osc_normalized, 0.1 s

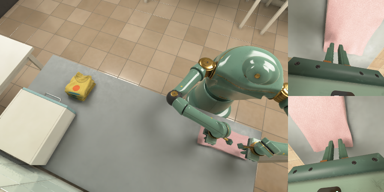R 564 -95 44, -1 1 -100, 100 0 -1, 14. L 563 124 43, -1 1 -100, -100 1 1, 13. Base. Camera 850 -365 1060, -35 -17 -92, -38 92 -2

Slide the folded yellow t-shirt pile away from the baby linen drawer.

[-0.011, -0.011, 0.055, 0.000, 0.000, 0.000, 0.75, -0.012, 0.006, 0.055, 0.000, 0.000, 0.000, 0.76, 0.000, 0.000, 0.000]
